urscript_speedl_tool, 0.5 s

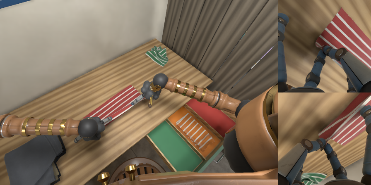R 50 829 514, -22 93 28, -57 -36 74, 0, tips 0 -10 180, 116 0 177, -1 9 180, -115 0 177. L -274 825 265, -22 94 28, -57 -35 74, 0, tips 0 9 181, 116 0 177, 0 -7 182, -115 0 177. Base. Head -15 57. Camera 1739, 0 84 54, 100 0 0

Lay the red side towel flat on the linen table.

speedl(in_tool([-0.002, -0.107, 0.036, -0.15, -0.01, 0.00]), a=5) # right
rq_move(255) # right
set_thumb([0.000, 0.000, 0.000]) # right
set_index([0.000, 0.000, 0.000]) # right
set_middle([0.000, 0.000, 0.000]) # right
set_ring([0.000, 0.000, 0.000]) # right
speedl(in_tool([0.002, -0.112, 0.028, -0.16, -0.01, 0.00]), a=5) # left
rq_move(255) # left
set_thumb([0.000, 0.000, 0.000]) # left
set_index([0.000, 0.000, 0.000]) # left
set_middle([0.000, 0.000, 0.000]) # left
set_ring([0.000, 0.000, 0.000]) # left
set_base([0.000, 0.000, 0.000])
set_head([0.00, 0.00])
